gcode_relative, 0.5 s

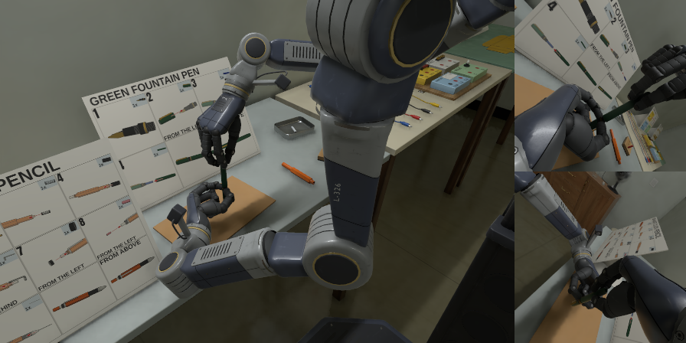R 412 161 175, -8 10 -99, -15 98 11, 4, tips 15 37 124, 24 54 125, 6 58 125, -10 40 63, -21 39 57. L 408 158 98, 3 -100 5, -99 -3 11, 0, tips 18 -35 106, 19 -55 108, 6 -45 63, -10 -43 57, -20 -38 54. Base. Camera -101 520 611, 60 -53 -60, -66 -75 0

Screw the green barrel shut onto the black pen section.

T1 G91 G1 X-0.7 Y0.2 Z0.5 A-6.3 B2.6 C-52.7 S0.0
T1 M100 (thumb) -0.1 2.0 -0.4
T1 M100 (index) -0.1 -1.0 -0.5
T1 M100 (middle) 0.1 -1.3 -0.5
T1 M100 (ring) 0.2 -0.2 -4.3
T1 M100 (little) -0.2 0.2 -2.6
T2 G91 G1 X0.0 Y0.0 Z0.0 A0.0 B0.0 C0.0 S0.0
